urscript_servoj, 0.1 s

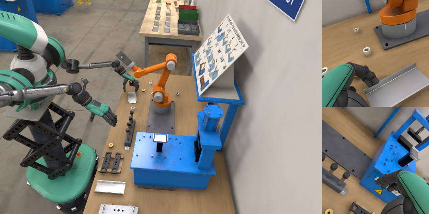R joints -14 125 26 128 82 -51 65, 465 -225 250, 0 0 -100, 100 0 0, 96, tips 15 -12 123, 21 106 124, 4 106 125, -13 107 122, -28 104 102. L joints 7 42 5 100 58 -61 11, 512 341 32, 4 -37 -93, -100 -6 -2, 67, tips 15 -6 124, 23 -87 125, 8 -89 124, -10 -40 66, -21 -39 60. Torso joints 257. Base. Camera 733 -989 1005, 1 77 -64, 100 3 6
servoj([-0.2504, 2.1764, 0.4548, 2.2285, 1.4362, -0.8839, 1.1321]) # right
rq_move(0) # right
set_thumb([0.015, -0.012, 0.123]) # right
set_index([0.021, 0.106, 0.124]) # right
set_middle([0.004, 0.106, 0.125]) # right
set_ring([-0.013, 0.107, 0.122]) # right
set_little([-0.028, 0.104, 0.102]) # right
servoj([0.1229, 0.7276, 0.0902, 1.7422, 1.0042, -1.0624, 0.1894]) # left
rq_move(77) # left
set_thumb([0.015, -0.006, 0.124]) # left
set_index([0.023, -0.087, 0.125]) # left
set_middle([0.008, -0.089, 0.124]) # left
set_ring([-0.010, -0.040, 0.066]) # left
set_little([-0.021, -0.039, 0.060]) # left
set_torso([0.257])
set_base([0.000, 0.000, 0.0000])

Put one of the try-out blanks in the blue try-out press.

servoj([-0.2542, 2.1826, 0.4599, 2.2239, 1.4410, -0.8835, 1.1316]) # right
servoj([0.1387, 0.7262, 0.0709, 1.7233, 1.0015, -1.0825, 0.1970]) # left
rq_move(80) # left
set_middle([0.006, -0.087, 0.126]) # left
set_ring([-0.010, -0.041, 0.067]) # left
set_little([-0.021, -0.040, 0.060]) # left
set_base([0.000, 0.000, 0.0005])
